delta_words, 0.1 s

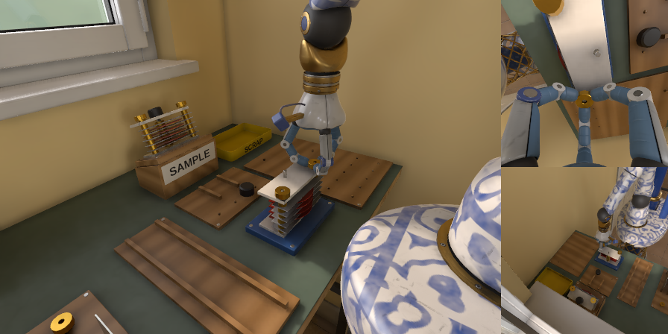R 112 275 478, 0 100 0, -10 0 99, 20, tips 0 -19 132, 16 9 132, -15 9 132. Base. Camera 365, -2 49 87, 100 5 0

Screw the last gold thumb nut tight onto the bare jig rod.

R up 1 cw 29 close 15t500505497i491495494m508495494 B500500500
